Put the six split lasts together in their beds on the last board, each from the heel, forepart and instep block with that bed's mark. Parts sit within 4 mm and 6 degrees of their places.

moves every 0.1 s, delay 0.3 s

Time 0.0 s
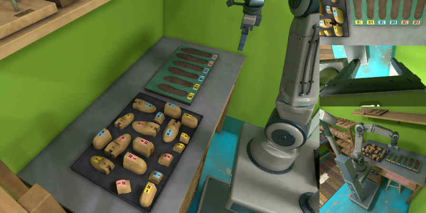C545 R591626466498600497539503592110e589541381

hold
B497500502
B488500508
B475500518
B462499527
B451498534
R500500499 B443498539
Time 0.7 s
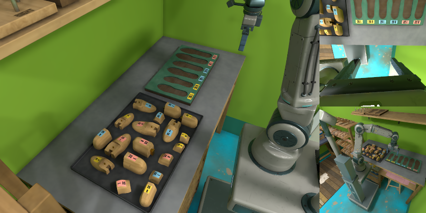C545 R592626464498600497537503593110e591541380

B437498541
B434497544
B433497546
B435497543
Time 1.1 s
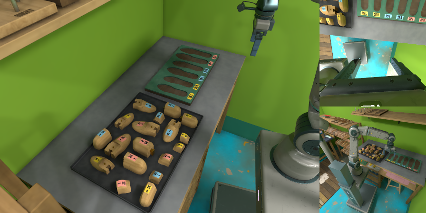C545 R601626454498600497528503596110e606541371

B440498538
B448498534
R499500501 B457499529
B468499521
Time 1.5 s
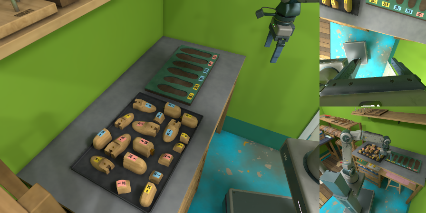C545 R615626443499600497515503599110e631541361

B480500512
B493500503
B500500493
B501500483
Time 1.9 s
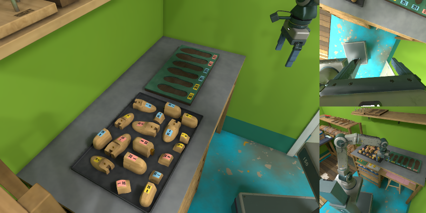C545 R624626437499600497508503600110e648541356

R501500500 B500500472
B500500461
R501500501 B500500452
B500500443
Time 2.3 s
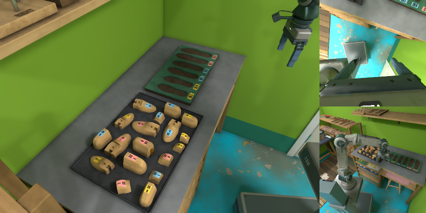C545 R627626438499600497510503599110e650541356

B500500436
R501500500 B500500429
B500500424
B500500419
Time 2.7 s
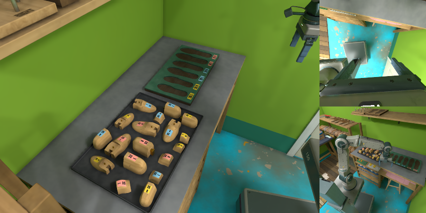C545 R642626446499600497524503597110e652541360

B500500417
B500500415
B500500416
B500500418
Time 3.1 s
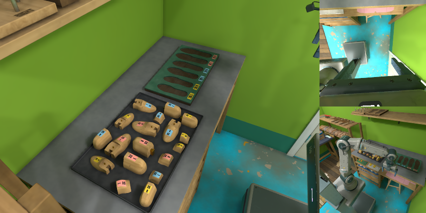C545 R667626452498600498545503589110e657541367

B500500421
B500500426
B500500432
B500500440
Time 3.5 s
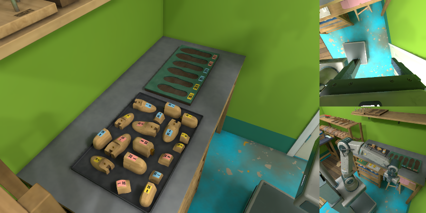C545 R693626453497600498565503576110e664541372

B500500448
B500500457
B500500467
R499500500 B500500478
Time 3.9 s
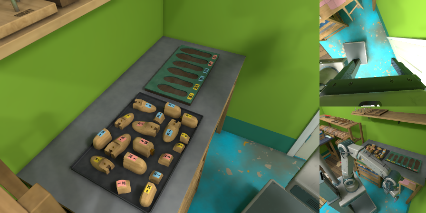C545 R714626449497600499578503562110e671541375

B500500489
B503500500
B512500512
R499500501 B524500525
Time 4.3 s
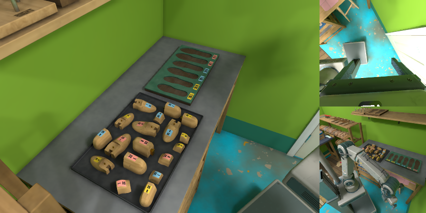C545 R724626446497600499584503555110e674541376

R497500503 B536501538
B546502548
B555503556
B562503561
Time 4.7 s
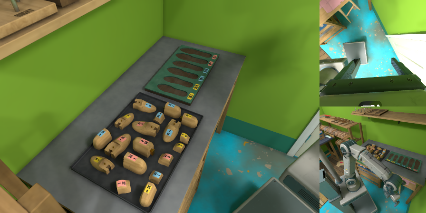C545 R716626453497600499581503558110e671541380

B566504565
R499500500 B568504567
B567504567
B564504563
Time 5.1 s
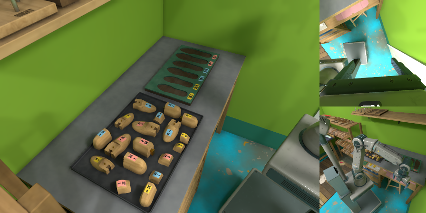C545 R682626475497600498571503571110e651541395

B559504559
B553503551
B544502541
B533501530
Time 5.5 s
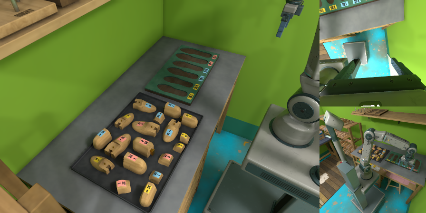C545 R639626494498600498556503583110e624541409

B520501519
B508501508
R503500499
hold
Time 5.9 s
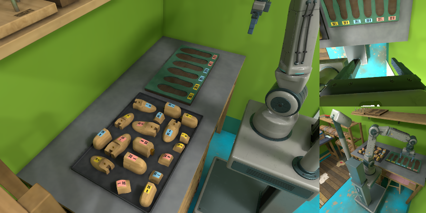C545 R611626501498600497546503589110e604541416

hold
R499500501
hold
hold
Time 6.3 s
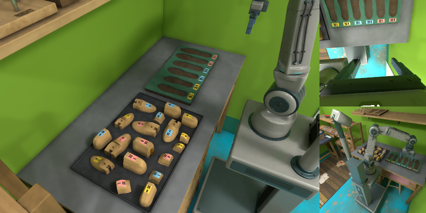C545 R610626501498600498545503589110e602541417

hold
R496503495500498500460 B500500500
R492507488500496500460
R484512478500493500460
R477518470500490500470
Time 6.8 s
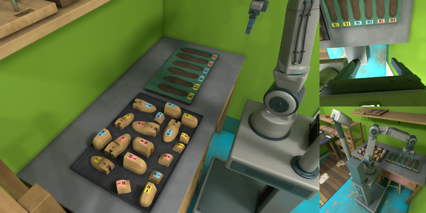C545 R610626501498600498545503589110e602541417

R472522463500487500500
R469524458500485500500
R467525456500484500500
R466526456500484500500
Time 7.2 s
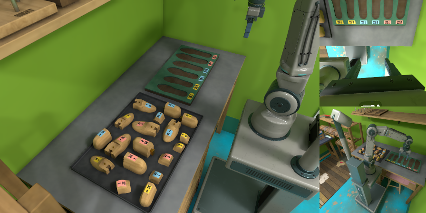C545 R604631493498600498537503593070e608539410

R467526457499485500500
R469525458499485500500
R468524458500485501500
R467524457500484501500
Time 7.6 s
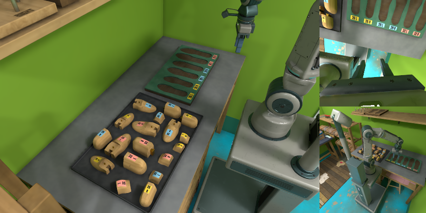C545 R591642476499600498515502599044e618538402

R467525455499484500500
R467526455499485500500
R466525456500485501500
R466524456500485501500
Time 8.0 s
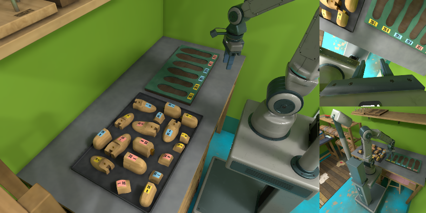C545 R577652458500600497493502600044e621538400

R466525457499484500500
R465526457499484500500
R465526457499485501500
R465526457500485501500
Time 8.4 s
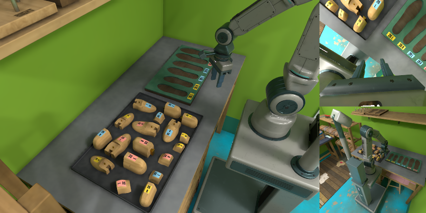C545 R563663440500600498471502596044e614538401

R464525457500484501500
R464524457499484500500
R465523455499485500500
R466523454499485501500
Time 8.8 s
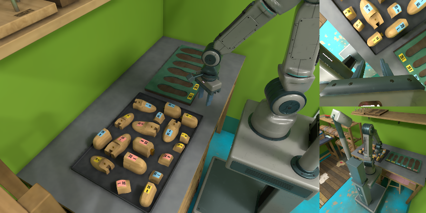C545 R549674422501600497450503587044e598539401

R467524455499485501500e459516482
R468524459500485501500
R472522467500488501500
R480519475499491500500
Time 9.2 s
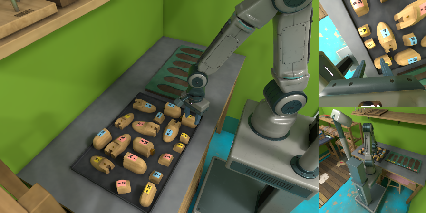C545 R535684404502600498432503573044e580544396

R488515484499494500500
R493511491
R497507495500499501500
R499504498
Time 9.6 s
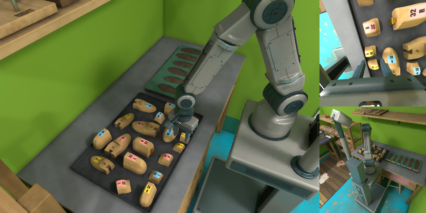C545 R524693389503600498420503560044e566551390

R500502500
hold
hold
hold
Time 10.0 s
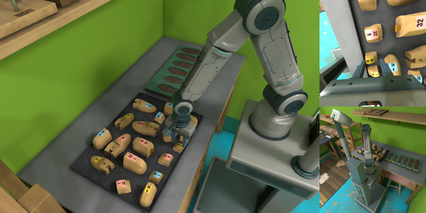C545 R522696387502600498418503557044e562553388

R501504499
R502507497
R502509497
R501508499
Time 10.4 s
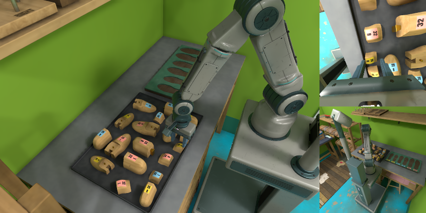C545 R522697387502600498418503557044e562553388

R501506500
R501504500
R501503500
R500503501
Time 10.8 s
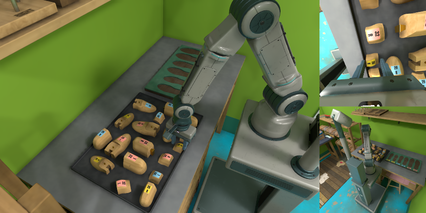C545 R522700386502600498418503557044e560555387

R499501502
R497500502
R495500503
R495500503
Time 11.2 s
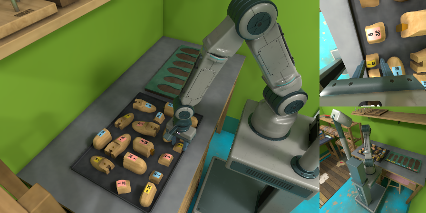C545 R523702386502600498418503557044e558556387

R496500503
R497500502
hold
R500501501
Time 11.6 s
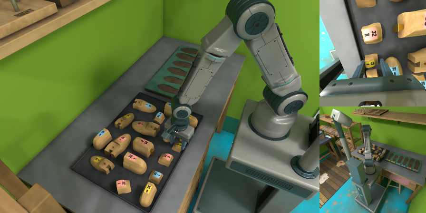C545 R521702387502600498418503557044e558557388

R501502500
R500503500
R500503500
R500503500
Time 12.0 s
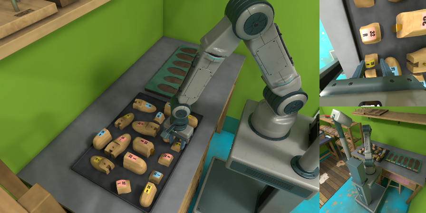C545 R520702388502600498418503557044e557557389

hold
R500501500
hold
hold
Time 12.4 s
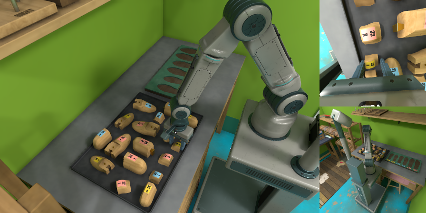C545 R520703388502600498418503557044e556558389

R500500500500500500491
hold
hold
hold
hold
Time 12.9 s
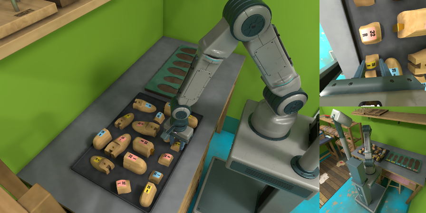C545 R520703388502600498418503557038e556558389

hold
R500489500
R497477499
R490464496
R479458493
R464460487
R452468482
